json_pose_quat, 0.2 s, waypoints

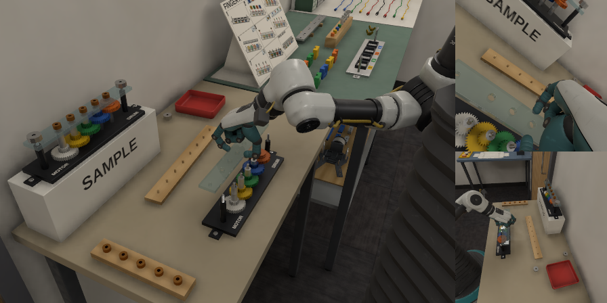R 386 -358 90, 0 0 -100, 73 -69 0, 21, tips 17 22 107, 17 70 108, 7 45 62, -10 43 56, -22 42 51. Base. Camera 605 302 608, -23 -77 -59, -96 28 0
{"arm": {"position": [0.386, -0.358, 0.090], "rotation": [0.001, 0.918, 0.396, -0.001], "gripper": 0.021, "thumb": [0.017, 0.022, 0.107], "index": [0.017, 0.070, 0.108], "middle": [0.007, 0.045, 0.062], "ring": [-0.010, 0.043, 0.056], "little": [-0.022, 0.042, 0.051]}, "base": [0.000, 0.000, 0.000]}

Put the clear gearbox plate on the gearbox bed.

{"arm": {"position": [0.377, -0.343, 0.089], "rotation": [0.000, 0.918, 0.396, -0.002], "gripper": 0.006, "thumb": [0.018, 0.030, 0.104], "index": [0.018, 0.062, 0.105], "middle": [0.007, 0.045, 0.063], "little": [-0.021, 0.042, 0.051]}}
